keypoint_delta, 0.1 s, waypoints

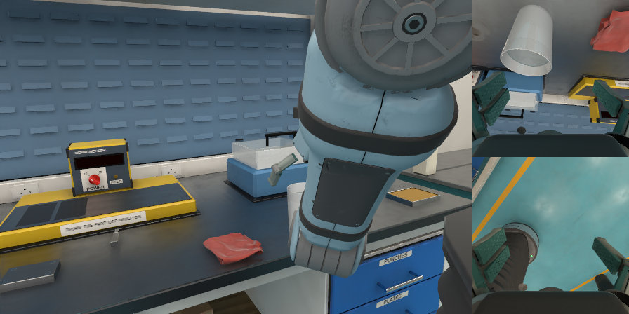R 834 179 411, 0 100 0, 93 0 -37, 120. L 127 186 643, -24 76 60, -89 7 -45, 120. Camera 339, -1 21 98, 100 4 0

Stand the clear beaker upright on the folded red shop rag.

R500499500495501502503501499 L532508495490494496498503501
